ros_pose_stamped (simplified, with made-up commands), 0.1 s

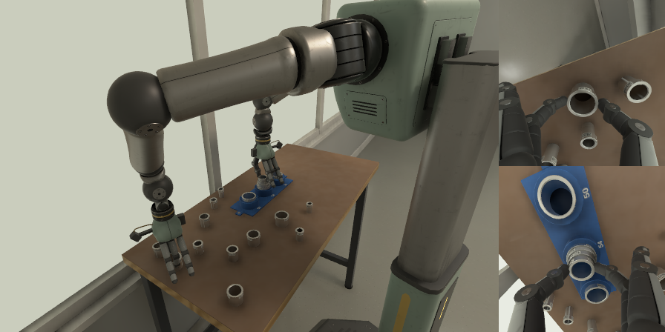R 514 30 84, -2 4 -100, -100 0 2, 34, tips 0 -27 144, 23 85 143, 0 25 146, -23 85 143. L 386 505 43, -2 1 -100, 99 -17 -2, 45, tips 0 33 145, 23 -99 132, 0 -29 147, -23 -103 128. Base. Camera -272 716 645, 71 -55 -44, -63 -77 -5
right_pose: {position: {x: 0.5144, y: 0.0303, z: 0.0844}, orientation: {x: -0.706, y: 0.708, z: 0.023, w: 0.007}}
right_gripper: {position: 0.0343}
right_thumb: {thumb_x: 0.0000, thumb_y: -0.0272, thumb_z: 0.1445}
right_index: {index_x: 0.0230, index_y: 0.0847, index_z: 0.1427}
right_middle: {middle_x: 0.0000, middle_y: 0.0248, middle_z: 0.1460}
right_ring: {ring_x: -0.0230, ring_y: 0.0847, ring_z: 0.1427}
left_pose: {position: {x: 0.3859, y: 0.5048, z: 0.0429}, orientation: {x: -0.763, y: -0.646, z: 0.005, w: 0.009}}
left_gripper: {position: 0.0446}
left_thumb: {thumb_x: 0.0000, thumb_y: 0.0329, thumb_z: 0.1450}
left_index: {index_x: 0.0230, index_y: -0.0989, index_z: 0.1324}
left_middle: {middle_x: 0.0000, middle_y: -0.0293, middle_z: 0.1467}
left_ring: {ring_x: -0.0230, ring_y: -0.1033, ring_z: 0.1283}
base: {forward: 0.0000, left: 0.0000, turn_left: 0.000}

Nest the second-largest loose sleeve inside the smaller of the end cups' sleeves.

right_pose: {position: {x: 0.5144, y: 0.0304, z: 0.0850}, orientation: {x: -0.706, y: 0.708, z: 0.023, w: 0.007}}
right_gripper: {position: 0.0194}
right_thumb: {thumb_x: 0.0000, thumb_y: -0.0188, thumb_z: 0.1423}
right_index: {index_x: 0.0230, index_y: 0.0890, index_z: 0.1397}
right_middle: {middle_x: 0.0000, middle_y: 0.0103, middle_z: 0.1413}
right_ring: {ring_x: -0.0230, ring_y: 0.0890, ring_z: 0.1397}
left_pose: {position: {x: 0.3859, y: 0.5048, z: 0.0429}, orientation: {x: -0.763, y: -0.646, z: 0.005, w: 0.010}}
left_gripper: {position: 0.0287}
left_thumb: {thumb_x: 0.0000, thumb_y: 0.0266, thumb_z: 0.1435}
left_index: {index_x: 0.0230, index_y: -0.0994, index_z: 0.1319}
left_middle: {middle_x: 0.0000, middle_y: -0.0189, middle_z: 0.1437}
left_ring: {ring_x: -0.0230, ring_y: -0.0996, ring_z: 0.1314}
base: {forward: 0.0002, left: 0.0000, turn_left: 0.000}
